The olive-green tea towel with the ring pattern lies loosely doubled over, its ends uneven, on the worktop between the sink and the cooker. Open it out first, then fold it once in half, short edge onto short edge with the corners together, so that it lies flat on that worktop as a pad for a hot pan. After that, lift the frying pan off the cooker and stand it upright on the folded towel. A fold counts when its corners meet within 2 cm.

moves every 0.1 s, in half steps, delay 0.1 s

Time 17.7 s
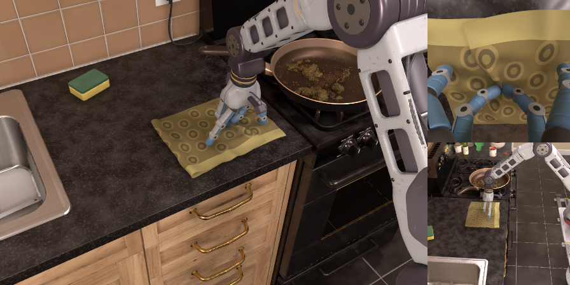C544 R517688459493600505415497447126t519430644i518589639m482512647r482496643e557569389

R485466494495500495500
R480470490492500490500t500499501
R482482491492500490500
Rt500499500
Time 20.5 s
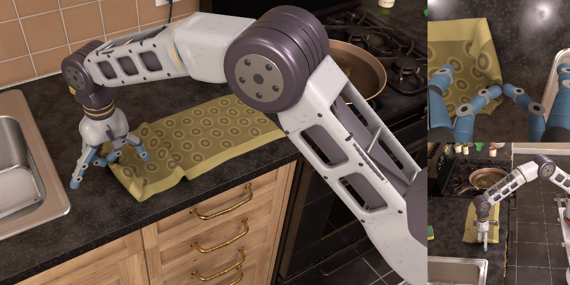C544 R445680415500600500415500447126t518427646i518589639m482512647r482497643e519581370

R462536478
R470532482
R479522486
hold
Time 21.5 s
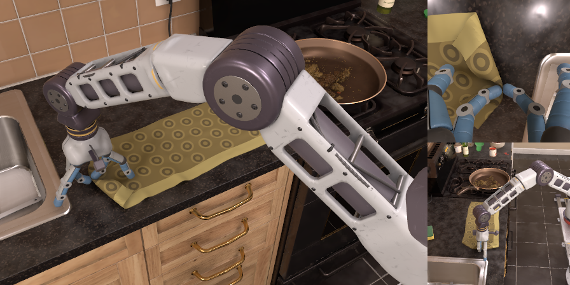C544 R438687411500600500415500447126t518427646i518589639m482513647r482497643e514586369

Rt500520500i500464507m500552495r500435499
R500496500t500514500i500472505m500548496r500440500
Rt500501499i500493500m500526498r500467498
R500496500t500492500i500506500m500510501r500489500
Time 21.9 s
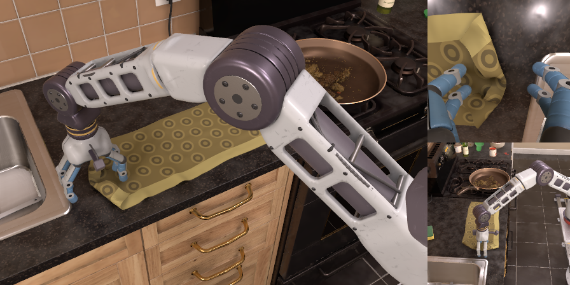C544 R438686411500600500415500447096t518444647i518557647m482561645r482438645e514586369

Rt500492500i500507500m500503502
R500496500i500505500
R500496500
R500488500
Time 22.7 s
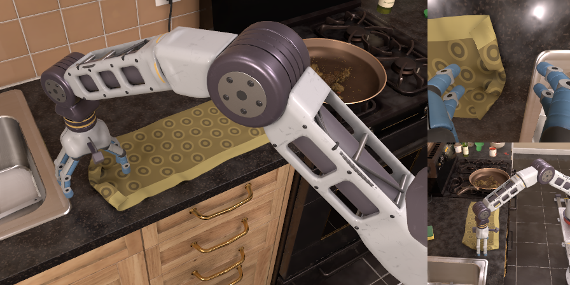C544 R439680411500600500415500447111t518436647i518563647m482564647r482436647e515584369

R520470518500452500500
R529482522500434500500
R536488528500426500500
R539492531501424498500
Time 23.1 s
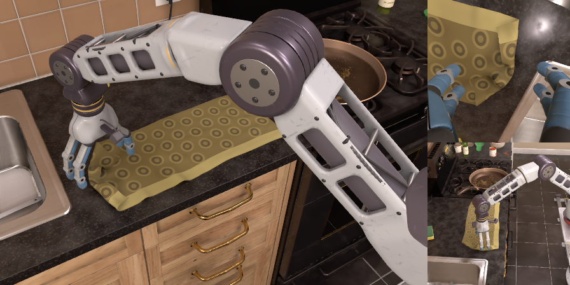C544 R445674416500600500444500417111t518436647i518563647m482564647r482436647e521580370

R539498533501424498500
R545502535500422500500
R551508541500422500500
R560520545500422500500
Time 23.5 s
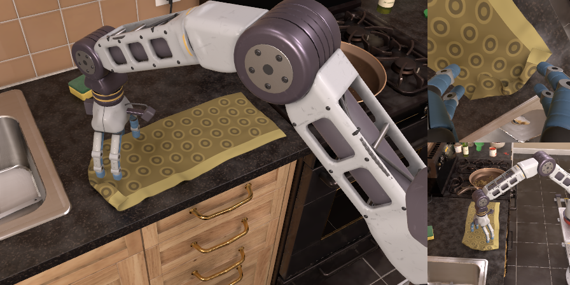C544 R452674422500600500489500401111t518436647i518563647m482564647r482436647e524578372

R565532550501424498500
R563536550500428500500
R555536543500436500500
R531536525500458500500
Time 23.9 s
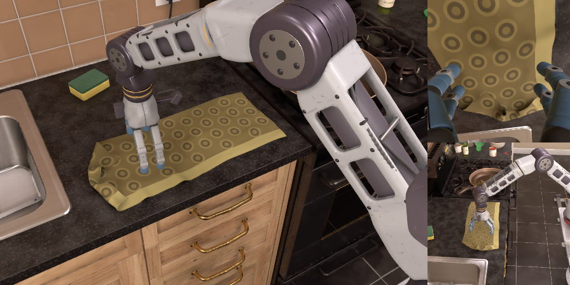C544 R465680432500600499541500409111t518436647i518563647m482564647r482436647e529576377

R503536505501482498500
R479532486
R466522479502500501500
R456510472
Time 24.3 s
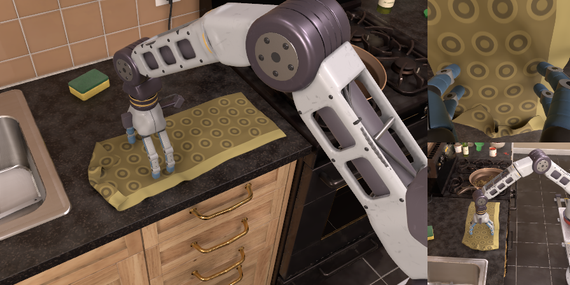C544 R464687432500600500552500415111t518436647i518563647m482564647r482436647e527579379

R450504470500500500500
R447500467
R447498467
R447500467
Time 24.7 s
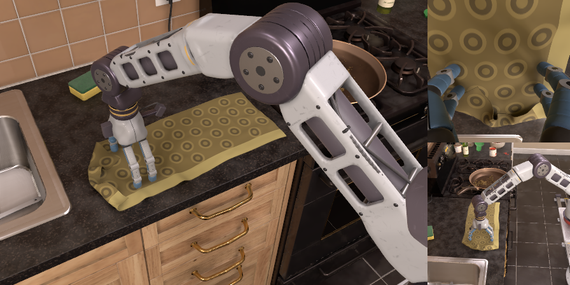C544 R453688425500600500552500415111t518436647i518563647m482564647r482436647e522583376

R447502467
R445500467
R447500467
R447500467
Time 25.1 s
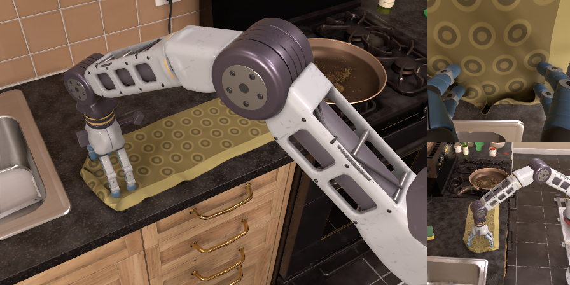C544 R444688419501600500552500415111t518436647i518563647m482564647r482436647e517586374

R447500467
R447498467
R448492470
R454474471
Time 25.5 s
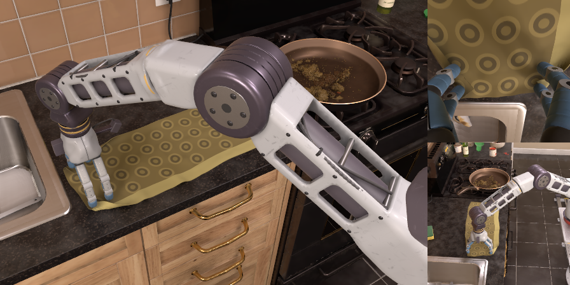C544 R433687413501600500552500415111t518436647i518563647m482564647r482436647e511592371

R462452478
R475426485
R486412492
R493420494
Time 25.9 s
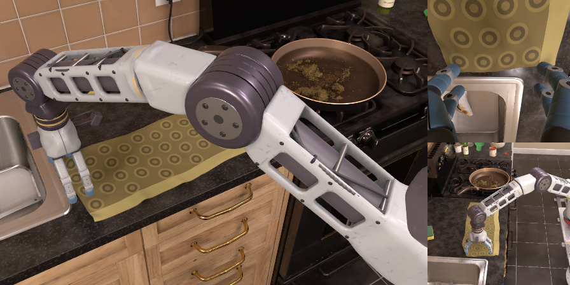C544 R426676409500600500552500415111t518436647i518563647m482564647r482436647e508594368

R497444497
R498470499
hold
hold
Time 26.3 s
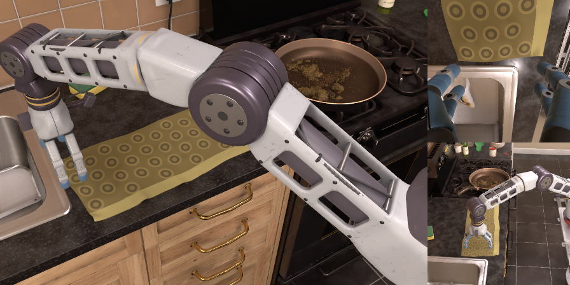C544 R425666408500600500552500415111t518436647i518563647m482564647r482436647e509591367

hold
R502506501500514500500t500502500i500499500m500499500r500502500
R503510503500528500500t500506500i500496500m500496500r500506500
R505514503500540500500t500509500i500492500m500492500r500509500
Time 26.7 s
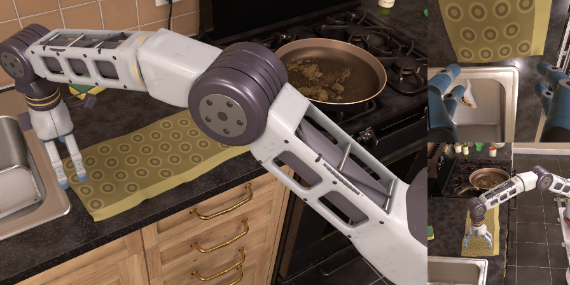C544 R426667408500600500544500410108t518438647i518562647m482563647r482438647e509591367

R505518503500546500500t500510500i500490500m500490500r500510500
R505520503500550500500t500508500i500489500m500489500r500511500
R505518503500550500500t500505500i500489500m500489500r500511500
R507516504500548500500t500504500i500489500m500489500r500512500
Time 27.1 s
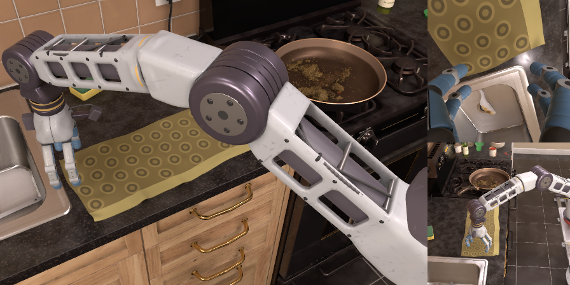C544 R427670409500600500512500401085t518449647i518550647m482550647r482451646e510591368

R507518504500548500500t500505500i500489500m500489500r500512500
R507518504500550500500t500507500i500488500m500489500r500512500
R505518503502550501500t500508500i500488500m500488500r500512500
R505518503502550501500t500508500i500488500m500488500r500512500
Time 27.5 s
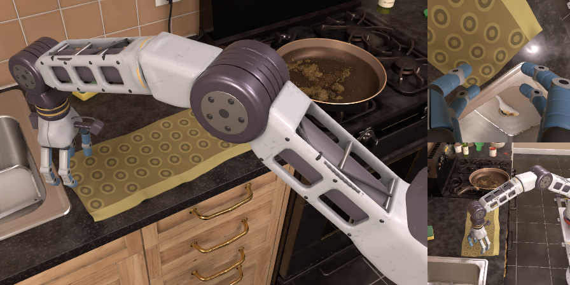C544 R428674410500600500477500403064t518456647i518537647m482538647r482464646e510591368

R506518502500550500500t500508500i500488500m500488500r500512500
R507518504500550500500t500509500i500488500m500488500r500511500
R507520504500548500500t500510500i500494500m500494500r500505500
R507518504500548500500t500511500i500495500m500494500r500504500
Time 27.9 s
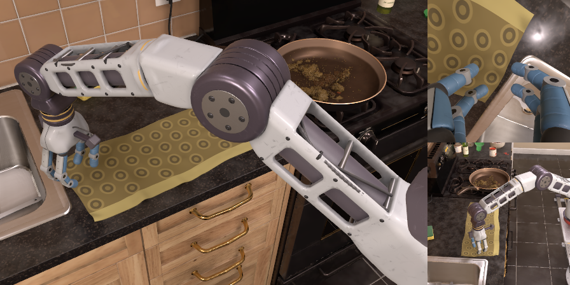C544 R429677410500600500448500415043t518465647i518525647m482525647r482476647e510591368

R505518503499548502500t500511500
R506514502499542502500t500504499i500492498m500492498r500507499
R504512501500534500500t500512496i500479493m500479493r500521493
R502506501500520500500t500503500i500501500m500501500r500500501
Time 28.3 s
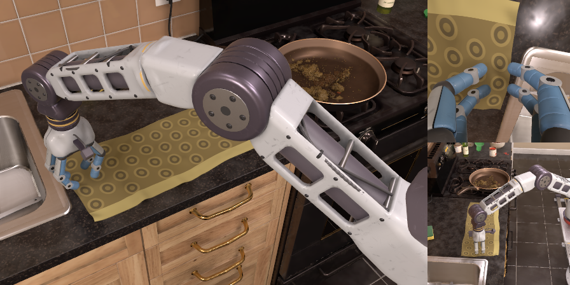C544 R430681411500600500422500437022t518477646i518515645m482515645r482484645e510591369

Rt500506499i500496499m500495499r500505499
R500500500t500497502i500511503m500511503r500489503
Rt500498501
hold
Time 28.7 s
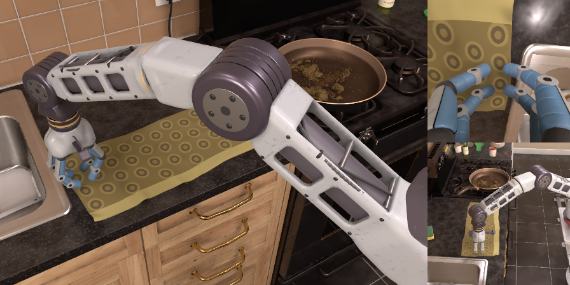C544 R430682411500600500420500440022t518480646i518518646m482518646r482482646e510591369

hold
R500512500
R502522501
R502530501
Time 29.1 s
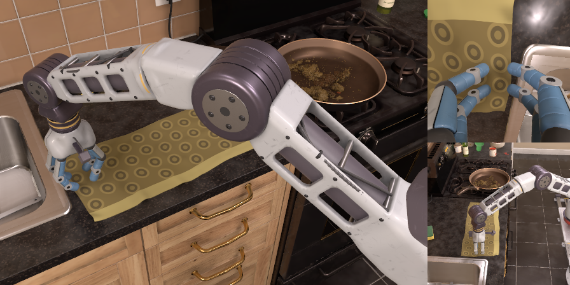C544 R430683411500600500420500440025t518479647i518521646m482521646r482479646e510591369

R500526500
R498524499
R500520500
hold
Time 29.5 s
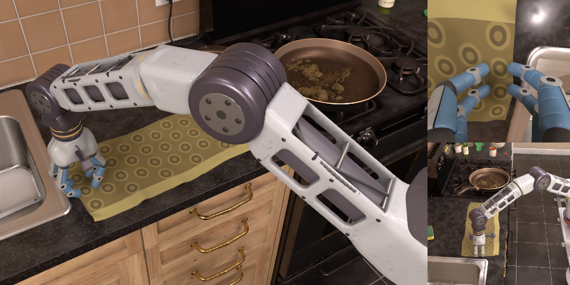C544 R430688411500600500420500440025t518479647i518521646m482521646r482479646e509593370

R502510501
hold
Ri500501501
R500510500t500501501i500500501m500499501r500501501
Rt500504500i500496500m500496500r500504500
Rt500505500
Rt500506500i500495500m500495500r500505500
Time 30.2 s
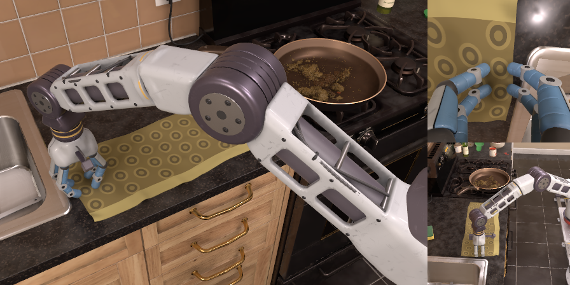C544 R430688411500600500420500440020t519482647i518519646m482518646r482482646e509593370

Rt500505500m500496500r500505500
Rt500505500i500496500m500496500
Rt500505500i500496500m500496500r500505500
Rt500504500m500496500r500504500
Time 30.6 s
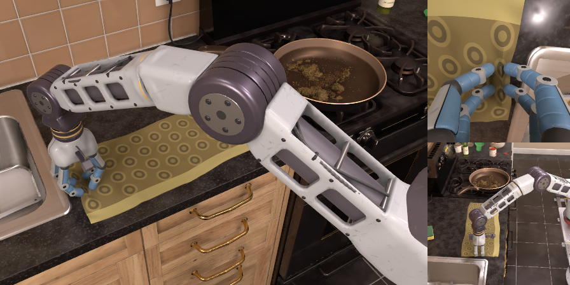C544 R430688411500600500420500440010t519488646i518514646m482514646r482487646e509593370

Rt500504500i500497500r500504500
Rt500504501i500497501m500496501r500504501
Rt500504501i500497501r500504501
Rt500504500i500496500m500496500r500505500
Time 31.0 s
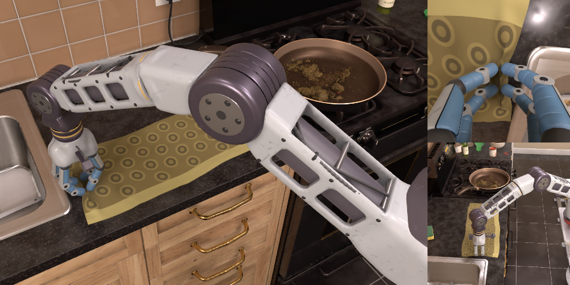C544 R430688411500600500420500440002t519493647i518511647m482510647r482491647e509593370

Rt500506500i500495500m500495500r500506500
Rt500506500i500494500m500494500r500507500
Rt500501499i500499499r500507499
Ri500499499m500492499r500502499
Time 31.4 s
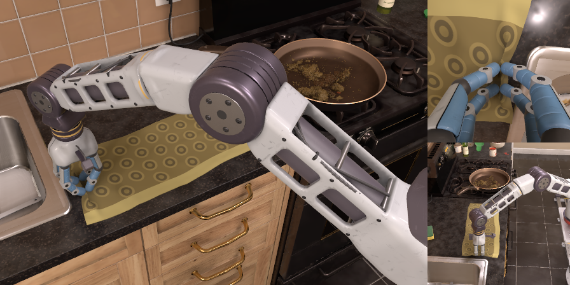C544 R430688411500600500420500440000t519495648i518511648m482509648r482493649e509593370

Rt500510496i500488495m500488495r500513494
Rt500522489i500471485m500471483r500530482
Rt500532480i500458471m500459469r500544467
Rt500534475i500454464m500455463r500547461
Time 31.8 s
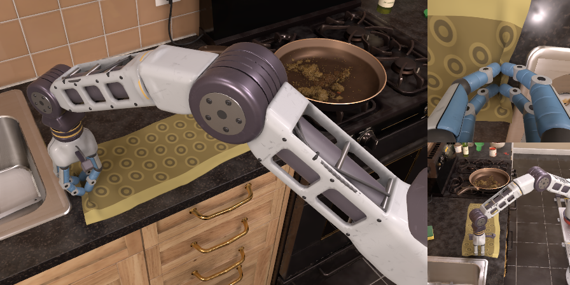C544 R430688411499600500420500440000t519496647i518511647m482507648r482493648e509593370

Ri500454465m500456464r500546462
Rt500529479i500457468m500459467r500542465
R502506501
R503494503t500529478
R507478506i500457467
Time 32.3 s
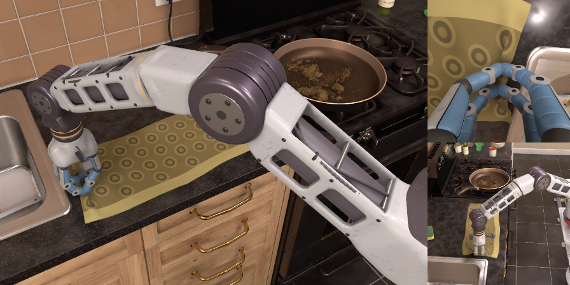C544 R430688411500600500420500440000t519500646i518508646m482504646r482496646e509593370

R515462512i500456466r500543464
R524454517
R530458520
R526466519
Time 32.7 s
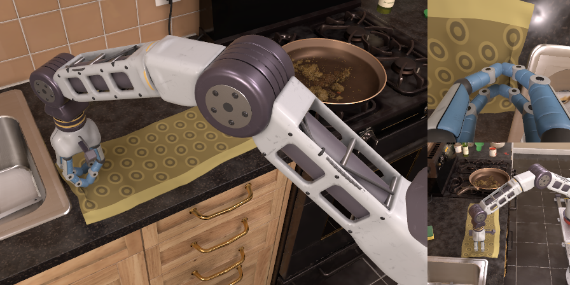C544 R433682413500600500420500440000t519500646i518509647m482505646r482496647e512590370

R515480512
Rt500505496i500485493m500487493r500514492
R502500501t500502497i500489495m500491495r500510494
Rt500502497i500490495m500492495r500509494
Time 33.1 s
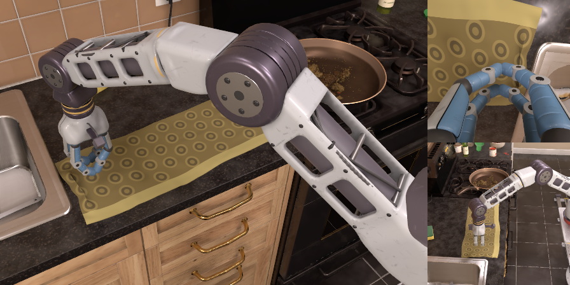C544 R437677416500600500420500440000t519498646i518508647m482505646r482495647e515586371

Rm500491495r500510494
R496502499t500502498i500495497m500495497r500506496
R491508496t500495500i500502499m500503499r500498499
R486516490t500485501i500512501m500514501r500486501
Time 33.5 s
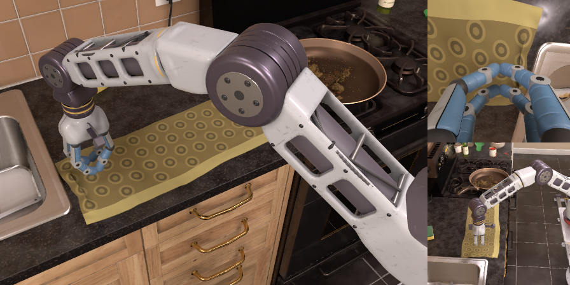C544 R437677416500600500420500440000t519496645i518507646m482506646r482494646e515586371

R485518488500498500500t500480501i500518501m500519501r500481501
R482518489i500515501
R482518489t500493500m500509500r500491500
R484520490i500502500m500502500
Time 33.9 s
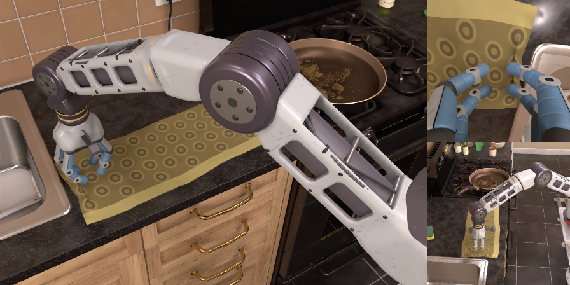C544 R433681413500600500421500439031t519476646i518523647m482523646r482477647e512590370

R489520493t500501500
R493522496r500501500
R495522497t500501500m500499500
R497522497i500499500
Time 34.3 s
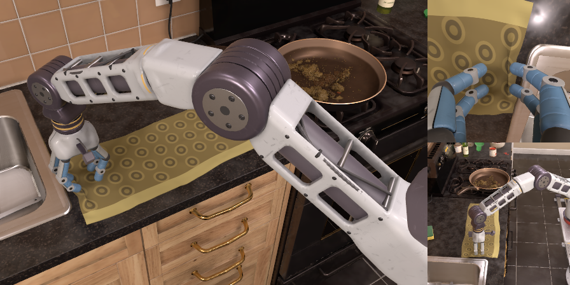C544 R431685412500600500421500439032t519476646i518524646m482524646r482476647e510593370

R500522500
R500518500t500501500i500499500m500499500r500501500
R500512500
Rt500502500i500498500m500498500r500503500
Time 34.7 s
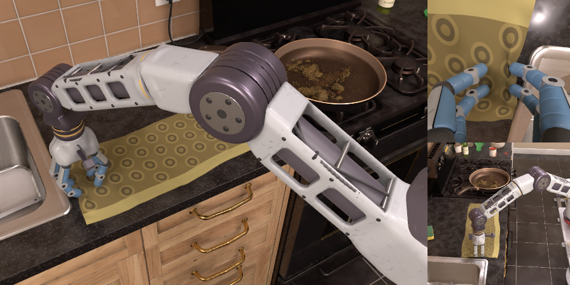C544 R431688412500600500421500439030t519477646i518523646m482523646r482477646e509593370

Rt500505499i500492498m500492498r500509498
Rt500509497i500487496m500487496r500514496
Rt500507498i500489497m500489497r500511497
Ri500495499m500495499r500506498
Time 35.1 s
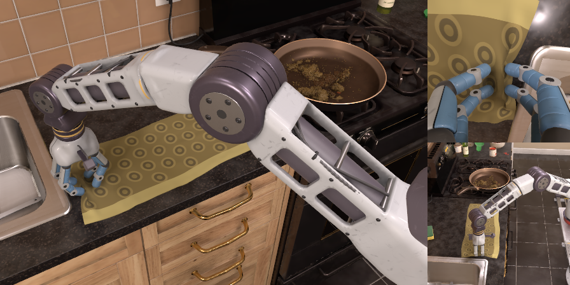C544 R431689412500600500421500439012t519485644i518513643m482513643r482488643e509594370

Rt500500501i500500501m500500501r500500501
Rt500501501i500500501m500499501r500501501
Rt500510497i500487495m500486495r500514495
Rt500521490i500472484m500471484r500529483
Rt500527485i500465476m500463475r500537475
